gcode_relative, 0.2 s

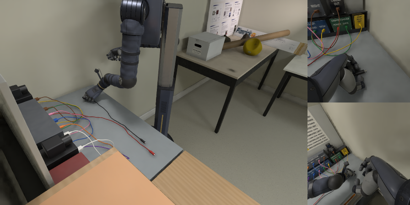R 281 -122 223, 3 85 -53, 100 -4 0, 15, tips 17 25 106, 18 68 107, 6 44 74, -10 40 66, -21 39 59. L 425 59 2, 43 -28 -86, -55 -84 0, 11, tips 18 -29 107, 18 -65 108, 6 -43 74, -10 -40 66, -21 -39 59. Base. Camera -91 1106 786, 4 -81 -59, -99 -9 6

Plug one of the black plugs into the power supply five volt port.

T1 G91 G1 X0.0 Y0.0 Z0.0 A0.0 B0.0 C0.0 S14.8
T2 G91 G1 X-0.1 Y0.8 Z-1.5 A0.0 B0.0 C0.0 S10.6
